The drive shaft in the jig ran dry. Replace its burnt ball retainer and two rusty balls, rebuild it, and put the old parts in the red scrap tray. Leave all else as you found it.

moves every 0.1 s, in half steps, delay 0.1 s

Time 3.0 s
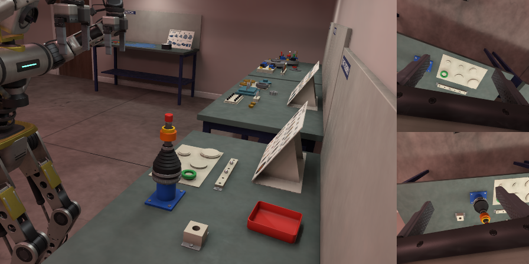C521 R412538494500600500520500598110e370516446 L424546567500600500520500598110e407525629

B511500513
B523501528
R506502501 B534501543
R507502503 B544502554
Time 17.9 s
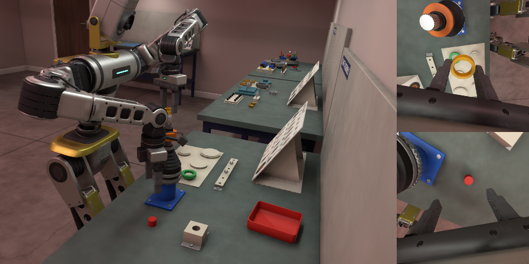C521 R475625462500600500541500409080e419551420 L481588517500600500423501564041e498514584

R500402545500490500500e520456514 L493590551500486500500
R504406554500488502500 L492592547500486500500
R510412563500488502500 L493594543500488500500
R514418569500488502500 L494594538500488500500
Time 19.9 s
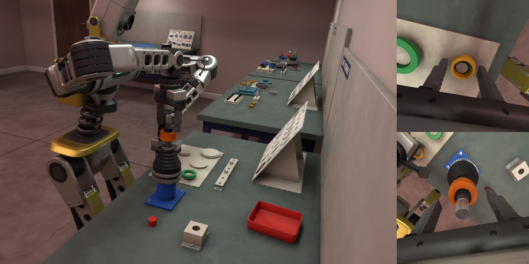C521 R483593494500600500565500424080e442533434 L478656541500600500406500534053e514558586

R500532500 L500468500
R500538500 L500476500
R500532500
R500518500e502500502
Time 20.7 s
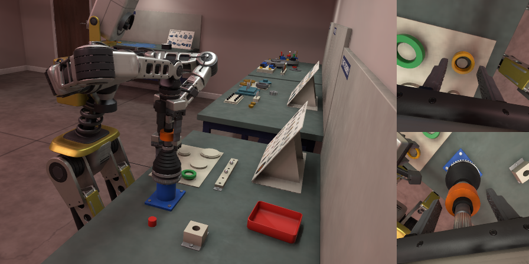C521 R483601494500600500565500424080e444536434 L478652541500600500406500534053e514555587

R500500500500500500460
R500500500500500500490
R500500500500500500490
R500500500500500500490
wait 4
R500494500
R500490500
R500484500
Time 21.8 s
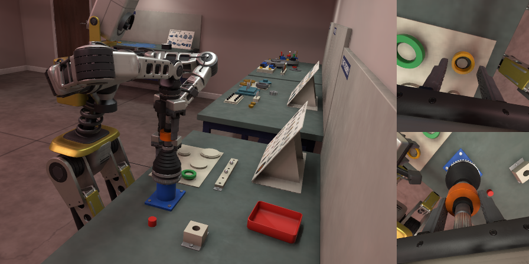C521 R483601494500600500565500424053e444536434 L478652541500600500406500534053e514555587

R500478500
R500460502
R502448500
R502430500
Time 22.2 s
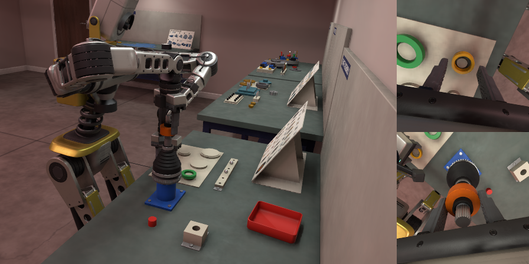C521 R483595494500600500565500424053e443534434 L478652541500600500406500534053e514555587

R500424502
R500430502
R500442500
R500466500
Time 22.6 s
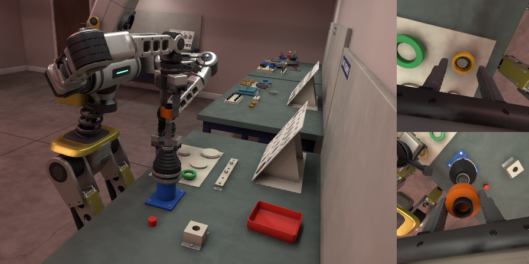C521 R483580494500600500565500424053e441529436 L478652541500600500406500534053e514555587

hold
hold
hold
hold
R483490481500504500500 L509478486493504504510
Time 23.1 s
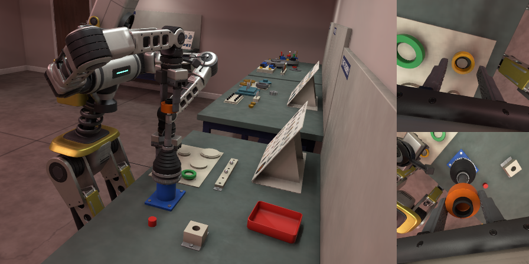C521 R483577494500600500565500424053e440527436 L478652541500600500406500534053e514555587

R466486459500510500500e453498472 L517452467483508508500
R454502443500516500500 L522432454476510510500
R451528437500518500500 L524422445470512511500
R454556441500518500500 L526416443468512513500
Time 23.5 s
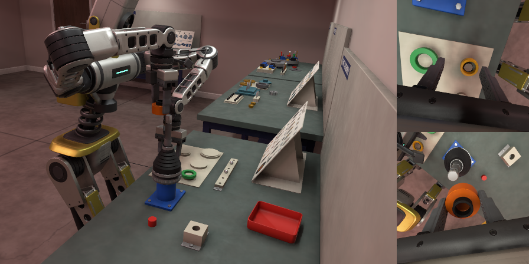C521 R475578485500600500558500418053e432528431 L482640533494599486408500539063e514549594

R459574448498516502500 L526416443471514515500
R465584457498514502500 L524418443471514515500
R471588464500514500500 L522420446469514515500
R475590471500514500500e463542482 L519424448469514517500
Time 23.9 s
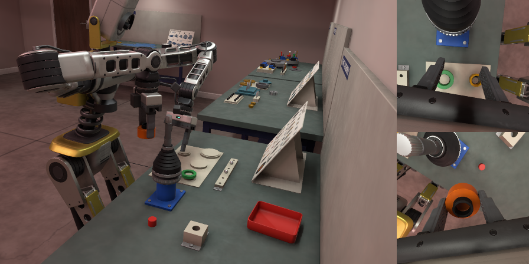C521 R467595474500600500548500412053e419539422 L487622521481592466413500549063e513546604

R478592474500514500500e471538488 L515430449471514517500
R481594478500512500500e475538489 L511440450471512519500
R482596477500512500500 L508448453471512519500
R485598479500512500500 L502458456473514518500
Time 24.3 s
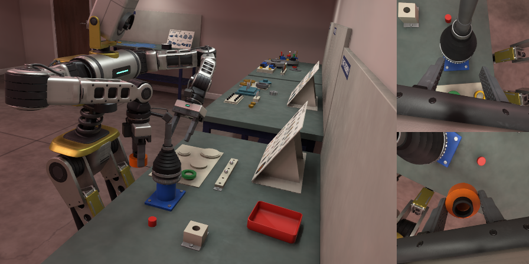C521 R462616469500600500539500408053e412548419 L490607510465579449418500557063e513551609

R485598479500514500500 L496468458473514518500
R485596481500514500500 L490482463476512520500
R486596485500514500500 L485496471477510518500
R489594488500516498500e513524501 L482508475484506512500
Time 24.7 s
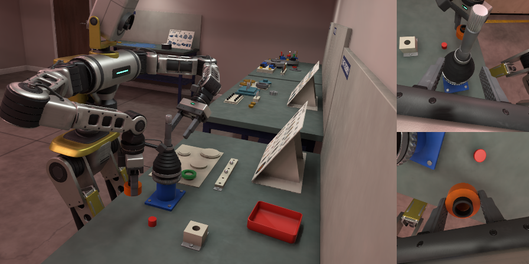C521 R459638464499600500529500404053e410557418 L489602501449562440424500565063e514561606

R491586490500516498500e515530505 L483512479493504506500
R497568495500512500500e511538504 L490508490
R498552498500508500500 L495504497
R500530500
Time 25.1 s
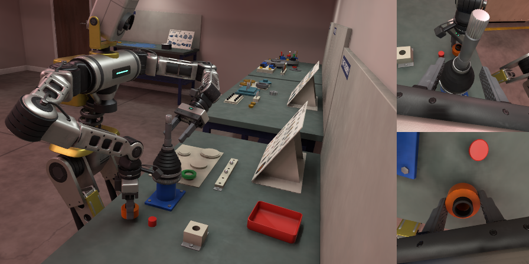C521 R457656463500600500519500402053e413564418 L486603498445557439426500567063e514567604

R500516500500500500514
R500506500500500500511
hold
hold
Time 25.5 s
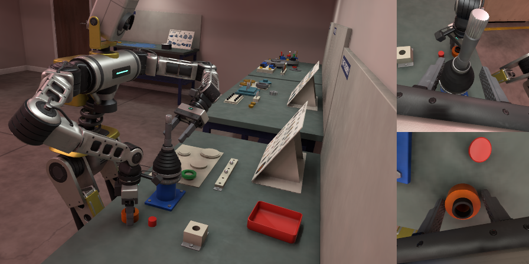C521 R457659463500600500518500402064e414567419 L486604498445557439426500567063e514567604

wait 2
R500486500 L491512490
R502472500 L483522479e501502479
R502468500 L480526476
R500474500 L483520479
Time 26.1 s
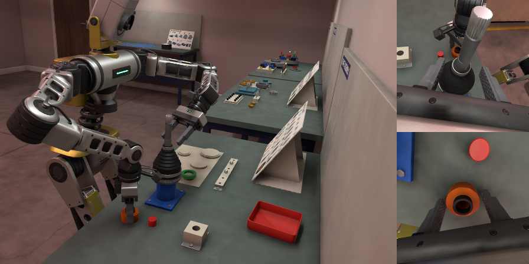C521 R458656463500600500518500402064e413566418 L484606496445557439426500567063e514568601

R500486498 L489512488
R500496500 L497502495
hold
L502500500500500500460
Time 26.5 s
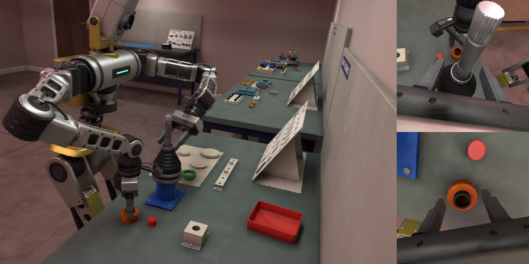C521 R458653463500600500518500402064e411564418 L481609493445557439426500567063e514568598

L500500500500500500460
L500500500500500500460
L500500500500498500464
hold
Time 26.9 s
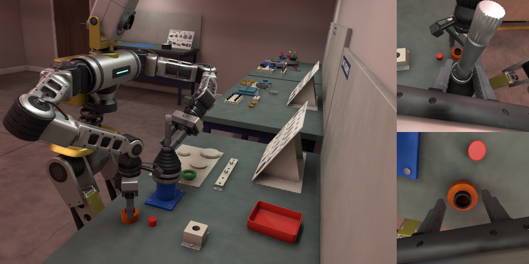C521 R458653463500600500518500402064e412564418 L481609493445557439426500567036e514569598

L500498500500500500500
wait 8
L500494500
L502490500
L502492502
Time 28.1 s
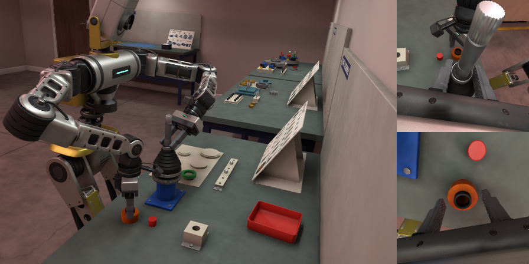C521 R458653463500600500518500402064e412564418 L481608493445557439425500566036e514568598

L500496502
L500496500
hold
L500500500
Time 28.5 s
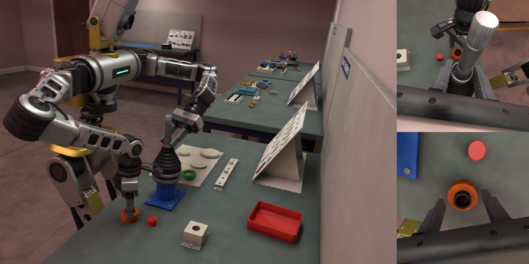C521 R458653463500600500518500402064e412564418 L482607493445557439425500567036e514567598

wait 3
L500502500
hold
L500502500
hold
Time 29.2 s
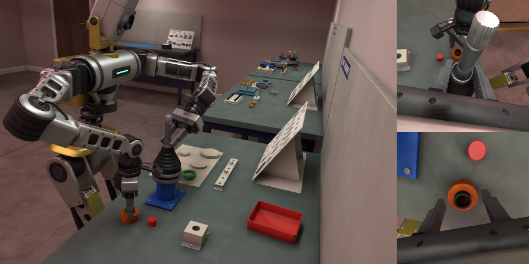C521 R458653463500600500518500402064e412564418 L482607493445557439425500567036e514568598

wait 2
L500504500
L500506500500500500514
L500504500500500500513
hold
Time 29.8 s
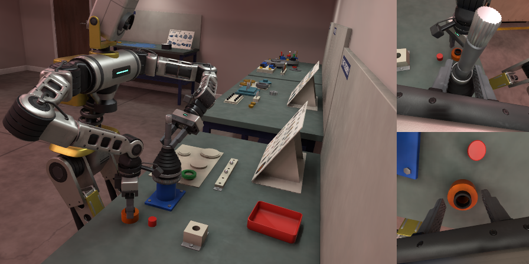C521 R458653463500600500518500402064e412564418 L481608493445557439425500567041e514568598

hold
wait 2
L503496503
L512486516
L523478528500500500540
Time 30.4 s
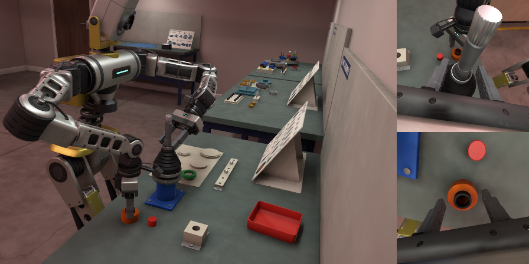C521 R458653463500600500518500402064e412564418 L482608493445557439425500567049e514568599

L528484531500500500540
L525502529500500500540
L523536528500500500528
L520566524
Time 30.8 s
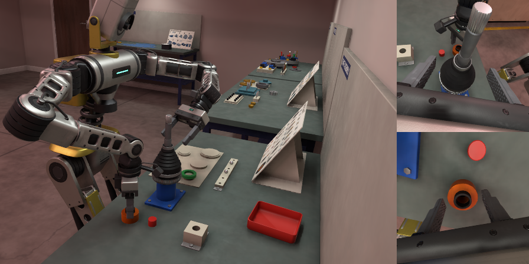C521 R458653463500600500518500402064e412564418 L487605499446557439425500566091e514567605

L511576514
L500570500
L491550488
L486530483
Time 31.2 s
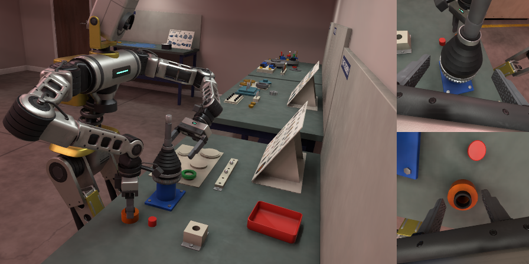C521 R458653463500600500518500402064e412564418 L490620502446557439425500566110e512576607

L489514488
hold
hold
hold
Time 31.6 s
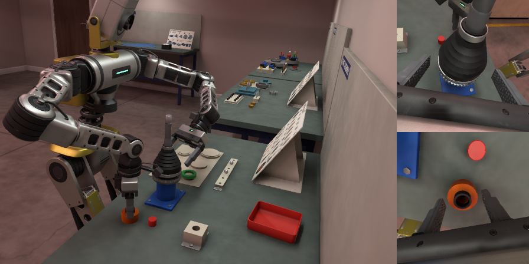C521 R458653463500600500518500402064e412564418 L487624500446557439425500566110e512578604

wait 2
L491508488e502498489
L482518477e502502473
L480520476
L481518480
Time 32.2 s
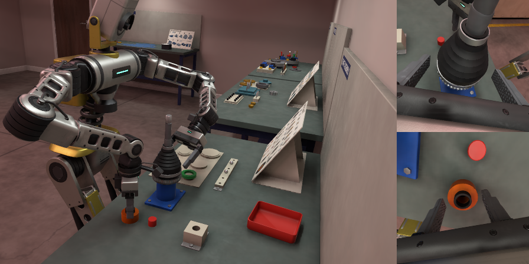C521 R458653463500600500518500402064e412564418 L485626497446557439425500566110e512578601

L483518481
L486516483
L491510490
hold
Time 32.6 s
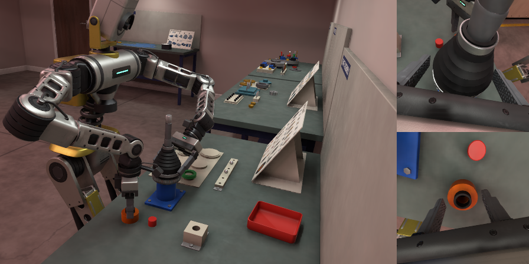C521 R458653463500600500518500402064e412564418 L482629493446557439425500566110e511580597

hold
L500498500500500500460
L500498500500500500460
L500500500500500500460
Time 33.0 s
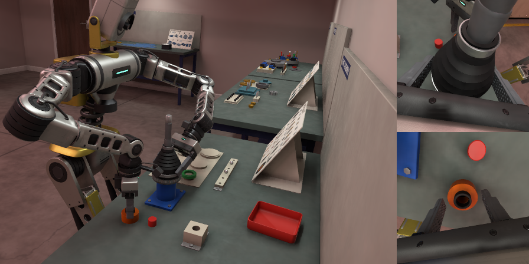C521 R458653463500600500518500402064e412564418 L481630493446557439425500566099e511581597

L500500500500500500490
L500500500500500500490
L500500500500500500490
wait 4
L502496500
L502492500
L502490500
L502488500
hold
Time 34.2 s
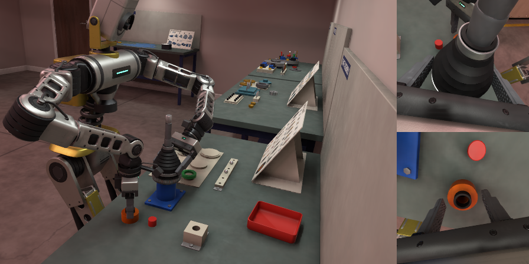C521 R458653463500600500518500402064e412564418 L481629493446557439425500566098e511580597

R500500500
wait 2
L500502500
L500506500500500500514
hold
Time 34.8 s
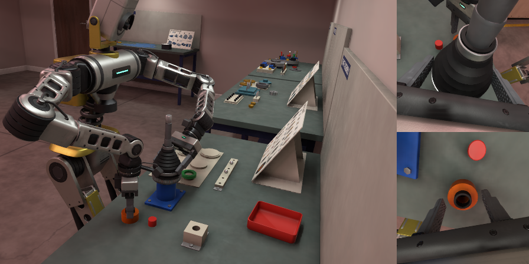C521 R458652463500600500518500402064e412564418 L481628493445557439425500566098e512580597

hold
hold
L500498500
L500488500
L498478500
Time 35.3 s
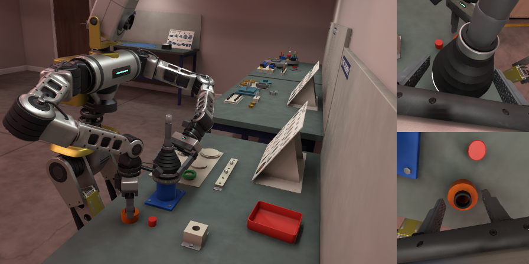C521 R458652463500600500518500402064e412564418 L482629493446557439425500566110e511580597

L498482500
L500494500
hold
L500500500500500500460
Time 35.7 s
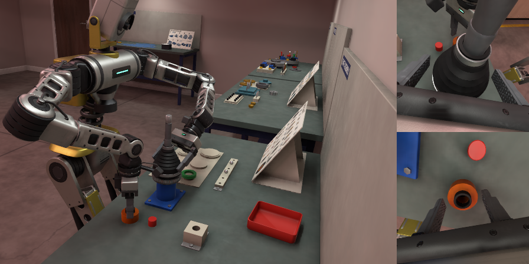C521 R458652463500600500518500402064e412564418 L481626493446557439425500566110e512578597

L500500500500500500460
L500500500500500500460
L500500500500500500490
L500500500500500500490
L500500500500500500490
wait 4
L500496500
L502492500
L502488500
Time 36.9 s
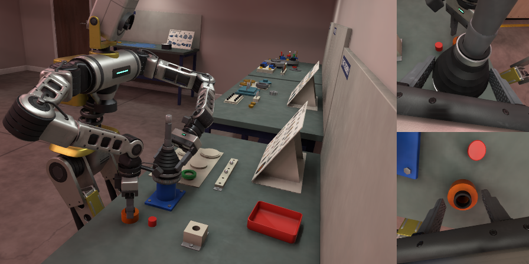C521 R458653463500600500518500402064e412564418 L481626493446557439425500567094e512578597

L502480500
L500468500
L500452500
L500436500
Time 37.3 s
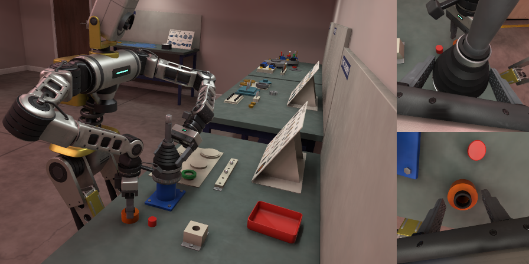C521 R458652463500600500518500402064e412564418 L481620493446558439425500566094e513576597

L500426500
L500424500
L500426500
L500426500e504454499
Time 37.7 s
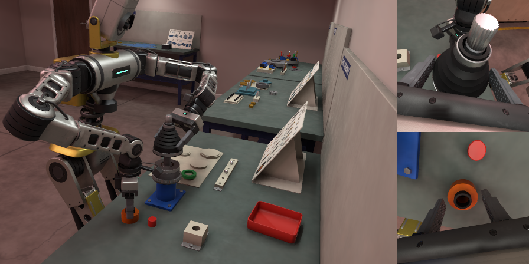C521 R458652463500600500518500402064e412564418 L481605493446558439425500566094e514568598

L500426500
L500426500
L500426500
L500428500
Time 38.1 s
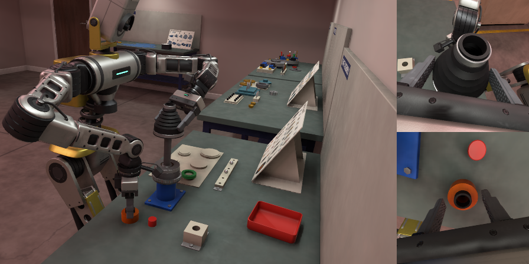C521 R458652463500600500518500402064e411565418 L482589493446557439425500566094e514558598

L500430500
L500436500
L500448500
L500470500
